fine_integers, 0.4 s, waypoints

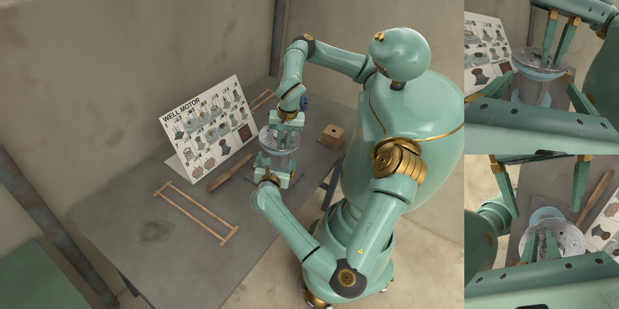R 395 72 236, 0 -1 -100, 100 9 0, 17. L 407 120 199, -3 -99 -14, -100 3 0, 108. Base. Camera 374 871 952, 18 -69 -70, -97 -24 -1
39471,7188,23647,21195,23128,-59,1731,40708,11950,19935,12803,-13292,11197,10834,0,0,0

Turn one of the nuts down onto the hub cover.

39523,7194,23652,8624,30223,-63,1731,40716,11939,19948,12806,-13296,11196,10834,-5,-3,2
